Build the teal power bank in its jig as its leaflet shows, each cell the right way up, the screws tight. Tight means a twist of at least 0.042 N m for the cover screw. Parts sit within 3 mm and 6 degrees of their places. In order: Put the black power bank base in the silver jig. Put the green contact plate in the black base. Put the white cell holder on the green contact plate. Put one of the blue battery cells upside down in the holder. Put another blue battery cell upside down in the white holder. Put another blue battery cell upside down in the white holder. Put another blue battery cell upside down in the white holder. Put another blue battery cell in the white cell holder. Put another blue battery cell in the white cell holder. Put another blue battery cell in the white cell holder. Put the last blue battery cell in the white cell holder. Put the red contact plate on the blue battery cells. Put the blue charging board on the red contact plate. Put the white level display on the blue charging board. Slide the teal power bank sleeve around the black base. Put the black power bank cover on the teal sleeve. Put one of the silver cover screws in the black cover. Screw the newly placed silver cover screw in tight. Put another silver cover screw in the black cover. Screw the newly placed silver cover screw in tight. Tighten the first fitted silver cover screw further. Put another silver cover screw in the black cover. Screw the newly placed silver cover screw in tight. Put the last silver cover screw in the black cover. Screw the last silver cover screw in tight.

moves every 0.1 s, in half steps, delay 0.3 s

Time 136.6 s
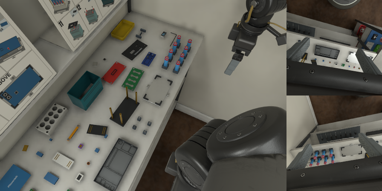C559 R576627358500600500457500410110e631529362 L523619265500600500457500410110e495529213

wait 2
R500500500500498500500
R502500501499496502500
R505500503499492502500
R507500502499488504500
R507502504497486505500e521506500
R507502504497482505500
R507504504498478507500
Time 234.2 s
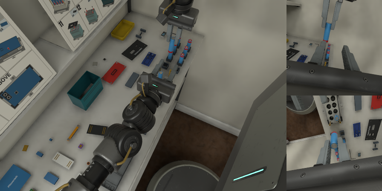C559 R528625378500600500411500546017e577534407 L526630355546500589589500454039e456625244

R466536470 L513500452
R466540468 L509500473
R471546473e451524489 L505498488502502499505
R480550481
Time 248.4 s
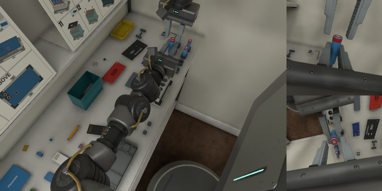C559 R528620378500600500411500546030e579532407 L530630381546500589589499454017e467623265

L500498500458500418500
L500498500453500409500
L500498500450500404500
L500500500450500404500e529530492
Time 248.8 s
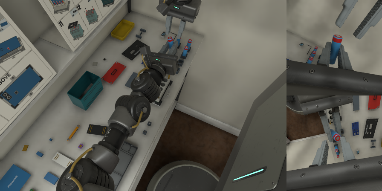C559 R528618378500600499411500546030e579530406 L530630381546500589582462457017e470628263

L502500499449500402500
L502500499449500402500
L500498500449500402500
L499500498448500400500
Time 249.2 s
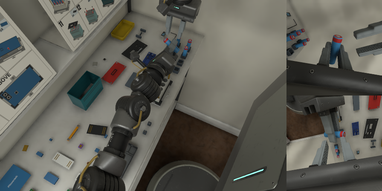C559 R528618378500600499411500546030e579530406 L530629381546500589537409481017e476635261

L499500498448500400500
L499500498451500404500
L500500500453500408500
L500500500455500415500
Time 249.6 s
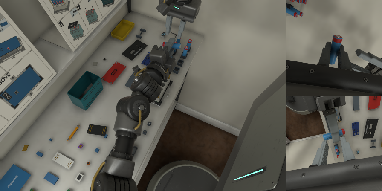C559 R528618378500600499411500546030e579530406 L530629381546500589466407517017e484641259

L500500500460500426500
L500498500467500437500
L500500500476500453500
L498500501485500469500
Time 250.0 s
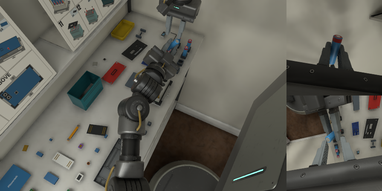C559 R528618378500600499411500546030e579530406 L530630381546500589419458541017e493646259

L500500500493500483500
hold
hold
hold
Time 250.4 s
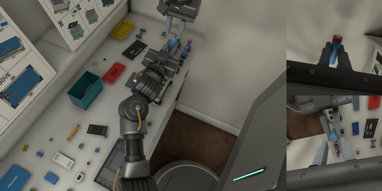C559 R528618378500600499411500546030e579530406 L530630381546500589411497546017e498647259

R499506498
R499514498500500500503
R501526498
R499532498
R499528498500500500495
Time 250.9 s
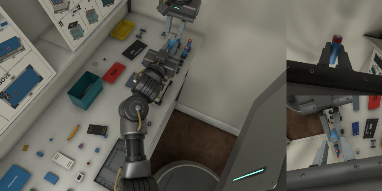C559 R528618378500600499411500546030e579531406 L530630381546500589411500546017e499648259

R499520498e494506500
hold
R500502500
hold
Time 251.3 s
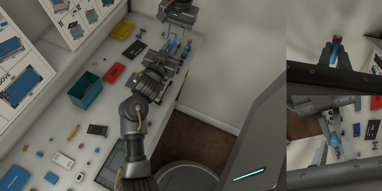C559 R528624377500600499411500546033e577534407 L530630381546500589411500546017e499648259

R500500500
hold
hold
R499500498500500500481
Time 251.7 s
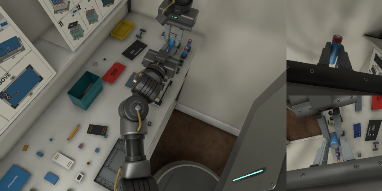C559 R528625377500600499411500546028e577534407 L530630381546500589411500546017e499648260

hold
hold
hold
hold
hold
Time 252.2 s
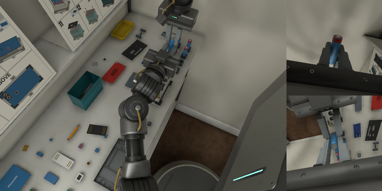C559 R528625377500600499411500546018e577534407 L530630381546500589411500546017e499648260

hold
R500498500
hold
hold
hold
L499500498500500500517
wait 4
L500500500
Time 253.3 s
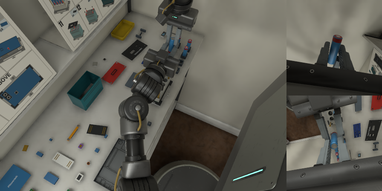C559 R528625377500600499411500546017e577534407 L530630381545500589411500545030e499648259

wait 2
L495500491
L490500480
L481502462
L476500445
L475500428
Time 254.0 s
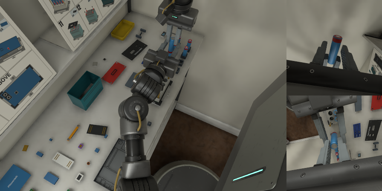C559 R528625377500600499411500546017e577534407 L530630381546500589411500546034e499648259

L481498420500500500505
L497498416
L509498416500500500504
L521500415
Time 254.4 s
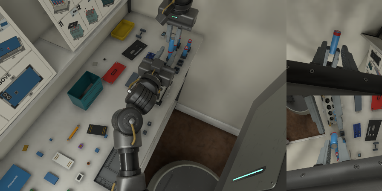C559 R528625377500600499411500546017e577534407 L525630370545500589411500545034e495652249

L526500416
R496502495 L523500422
R491506490 L520500434
R482514482 L513500452500502500505
